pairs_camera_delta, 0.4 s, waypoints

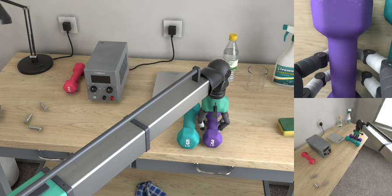R 239 105 1285, 2 79 61, -99 -7 13, 20, tips 19 -18 145, 18 19 145, -18 18 145, -18 -18 145. Camera 895, -3 -79 -61

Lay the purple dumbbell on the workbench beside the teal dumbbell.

position x=+0 y=-3 z=-2 rotation rx=+0.0 ry=+0.0 rz=-0.1 grip=-14 thumb thumb_x=+0 thumb_y=+29 thumb_z=-16 index index_x=+0 index_y=-43 index_z=-28 middle middle_x=+0 middle_y=-42 middle_z=-28 ring ring_x=+0 ring_y=+40 ring_z=-25
